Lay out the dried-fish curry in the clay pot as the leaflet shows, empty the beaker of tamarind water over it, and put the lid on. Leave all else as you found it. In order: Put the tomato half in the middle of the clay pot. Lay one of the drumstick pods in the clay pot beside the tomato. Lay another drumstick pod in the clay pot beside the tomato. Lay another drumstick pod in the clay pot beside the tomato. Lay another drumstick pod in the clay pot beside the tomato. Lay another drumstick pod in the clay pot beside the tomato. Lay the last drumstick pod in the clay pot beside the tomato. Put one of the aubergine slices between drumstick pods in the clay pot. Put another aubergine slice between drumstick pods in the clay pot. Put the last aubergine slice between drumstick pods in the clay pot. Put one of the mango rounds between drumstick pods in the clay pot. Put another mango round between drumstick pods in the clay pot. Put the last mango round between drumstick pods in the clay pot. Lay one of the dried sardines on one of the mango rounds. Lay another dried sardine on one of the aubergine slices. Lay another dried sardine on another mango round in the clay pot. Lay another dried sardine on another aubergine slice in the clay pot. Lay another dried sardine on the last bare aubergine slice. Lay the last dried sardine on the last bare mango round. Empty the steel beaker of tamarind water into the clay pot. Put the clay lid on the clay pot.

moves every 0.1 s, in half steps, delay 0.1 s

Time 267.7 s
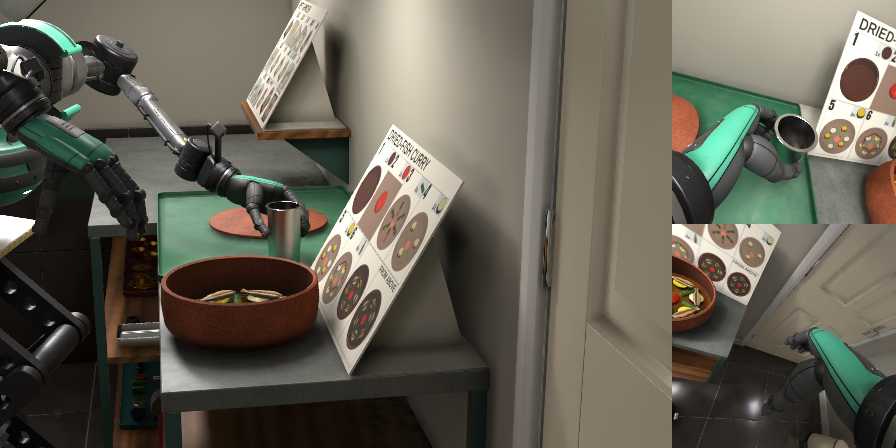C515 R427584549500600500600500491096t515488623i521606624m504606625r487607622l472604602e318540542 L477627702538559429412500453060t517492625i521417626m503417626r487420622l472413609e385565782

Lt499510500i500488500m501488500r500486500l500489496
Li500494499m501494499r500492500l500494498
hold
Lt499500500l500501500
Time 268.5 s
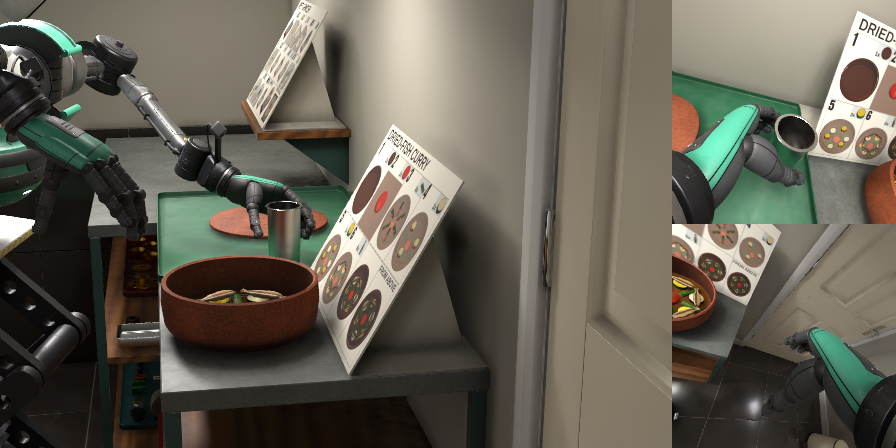C515 R427584549500600500600500491096t515488623i521606624m504606625r487607622l472604602e318540542 L477626702538559429412500453084t515503625i521404625m504404625r487404622l473402606e385565782

hold
L492492518
L480482540l499499500
L471466560
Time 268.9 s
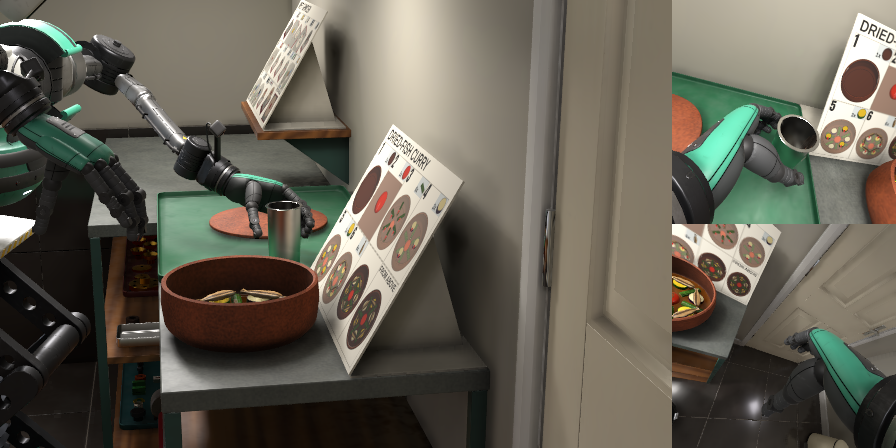C515 R427584549500600500600500491096t515488623i521606624m504606625r487607622l472604602e318540542 L476626704538559429412500453084t515503625i521404625m504404625r487404622l473404607e384565782

L468456569502500501500t500499499i500504500m500503500r500502500l500503501
L470458581507498504500t500493499i500510500m500509500r500508500l500508503
L475470586516496510500t500489500i500513501m500513501r500512500
L479482592526494515500t500487500i500506500m500512500r500512500l500509501
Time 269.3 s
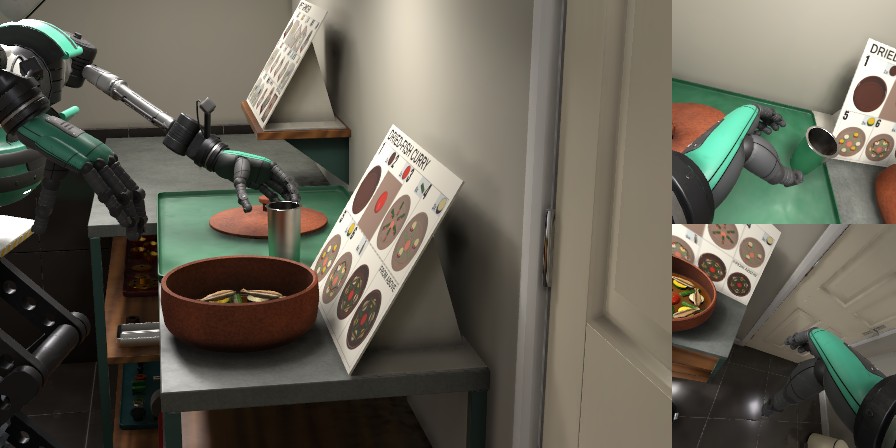C515 R427584549500600500600500491096t515488623i521606624m504606625r487607622l472604602e318540542 L470618719538562431412500452073t515499624i521411625m504410625r487409622l472409608e365562784

L481488593533494520500t500494500i500505500m500505500r500505500e460452493
L482490595542492527500t500496500i500503500m500503500r500503500e477460492
L482492595548488531500i500502500
L482496597554488535500t501491500i500504500m500503500
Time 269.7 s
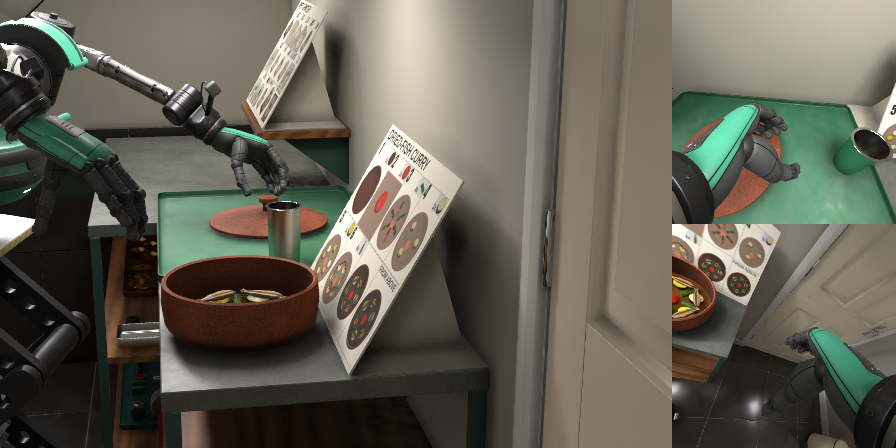C515 R427584549500600500600500491096t515488623i521606624m504606625r487607622l472604602e318539542 L465616739531582452416500446056t515490624i521418625m504418625r487417622l472416609e356553782

L485496599553488537500t500499500i500501500m500501500
L487496599549488536500t501500500
L487498595546488533500t500503500i500499500m500499500
L487498580535490527500t500501500
